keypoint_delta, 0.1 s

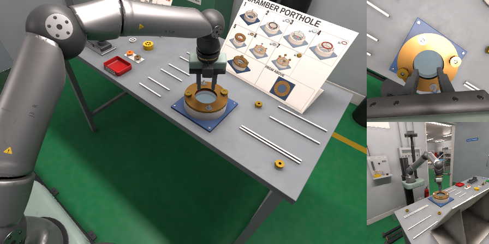R 88 517 606, 6 100 7, 100 -5 -5, 37. Base. Camera 621, 2 76 65, 100 -2 0

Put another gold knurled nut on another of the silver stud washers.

R539501495512499522510497507 B500500500
